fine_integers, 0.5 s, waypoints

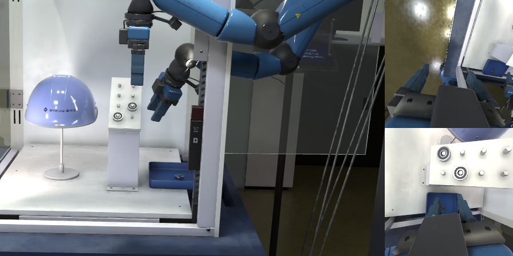R 626 -155 244, 39 -38 -84, 24 -84 49, 41. L 682 216 410, 0 0 -100, 0 -100 0, 94. Camera 678 1667 638, -9 -97 -23, -100 8 6
62584,-15475,24427,26039,4542,4520,4051,68185,21584,40983,-31412,-3,7,9400

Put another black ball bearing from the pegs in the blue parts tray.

68417,-14614,28730,24370,5037,3986,4051,68212,21574,40962,-31416,-2,6,9400
